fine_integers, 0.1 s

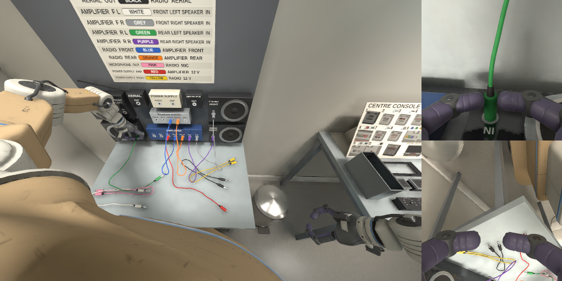R 316 -217 170, 12 42 -90, -96 27 0, 20, tips 0 -19 130, 0 18 131. L 368 625 100, 17 -2 -98, -45 89 -10, 12, tips 0 14 128, 0 -15 130. Base. Head 26 50. Camera 87 35 713, 57 28 -77, 43 -90 0
31598,-21671,17039,-16665,21947,3867,2005,0,-1869,12958,0,1796,13057,36837,62455,9957,-7096,28890,-870,1174,0,1355,12819,0,-1478,12963,0,0,0,4500,8802

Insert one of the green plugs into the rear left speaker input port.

31482,-21645,17087,-16661,21943,3881,2035,0,-1885,12969,0,1822,13070,34010,60825,11448,-6340,29115,-823,1632,0,1756,12819,0,-1778,12963,-8,-6,1,4490,8802
